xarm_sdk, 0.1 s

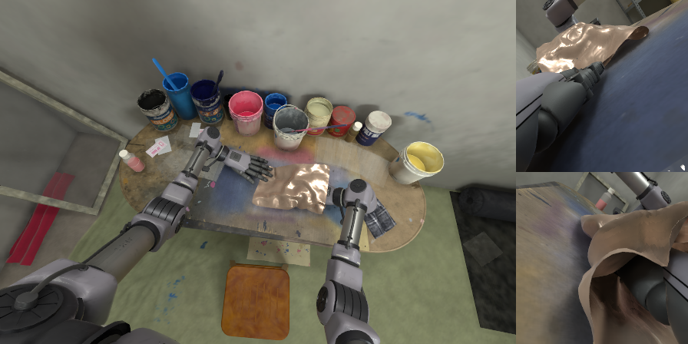R 509 -26 471, -3 36 -93, -7 93 36, 29, tips 55 104 74, 30 143 97, 5 153 102, -20 145 98, -44 122 86. L 518 208 455, 4 -40 -92, -7 91 -40, 29, tips 56 -104 74, 30 -143 97, 5 -153 102, -20 -145 97, -44 -122 86. Base. Camera 216 26 1248, 39 18 -91, 42 -91 0
right.set_servo_cartesian([508.6, -26.2, 471.3, 159.0, 0.0, -175.5])
right.set_gripper_position(261)
right.move_thumb(55.2, 103.8, 74.3)
right.move_index(30.3, 143.3, 97.3)
right.move_middle(5.0, 153.3, 102.4)
right.move_ring(-20.1, 144.6, 97.8)
right.move_little(-44.2, 121.9, 85.6)
left.set_servo_cartesian([517.7, 207.7, 455.5, -156.4, 0.2, -175.3])
left.set_gripper_position(259)
left.move_thumb(56.0, -104.0, 74.1)
left.move_index(30.3, -143.2, 96.9)
left.move_middle(5.0, -153.4, 101.6)
left.move_ring(-20.1, -145.0, 97.4)
left.move_little(-44.2, -121.6, 85.6)
base.move(0.0, 0.0, 0.0)

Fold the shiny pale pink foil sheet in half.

right.set_servo_cartesian([498.5, -28.6, 470.4, 159.0, 0.1, -174.3])
right.set_gripper_position(259)
right.move_thumb(55.3, 103.7, 74.3)
right.move_index(30.0, 143.3, 97.3)
right.move_middle(5.0, 153.4, 102.2)
right.move_ring(-20.0, 144.7, 97.6)
right.move_little(-44.4, 121.8, 85.6)
left.set_servo_cartesian([518.0, 197.5, 450.0, -158.1, 0.0, -175.2])
left.set_gripper_position(126)
left.move_index(29.4, -139.9, 100.3)
left.move_middle(5.0, -145.7, 109.9)
left.move_ring(-20.5, -144.9, 97.6)
left.move_little(-44.5, -121.1, 86.2)
base.move(0.2, 0.0, 0.0)
